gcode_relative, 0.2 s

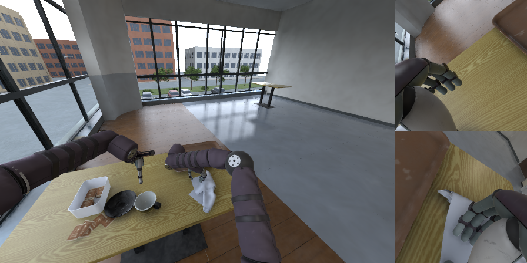R 644 -230 15, 1 0 -100, -28 -96 -1, 37, tips 15 15 139, 21 68 140, 4 67 140, -13 67 136, -28 70 121. L 634 72 176, 0 0 -100, -100 0 0, 114, tips 15 24 137, 21 -109 141, 4 -109 141, -13 -110 136, -28 -111 118. Camera 59 -31 678, 83 -30 -46, -34 -94 0

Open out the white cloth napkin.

T1 G91 G1 X0.3 Y-0.2 Z0.8 A0.0 B0.0 C0.0 S29.5
T1 M100 (thumb) 0.0 1.9 -0.5
T1 M100 (index) 0.0 -3.3 -0.2
T1 M100 (middle) 0.0 -3.0 0.0
T1 M100 (ring) 0.0 -2.8 0.0
T1 M100 (little) 0.0 -3.7 0.0
T2 G91 G1 X0.0 Y0.3 Z0.0
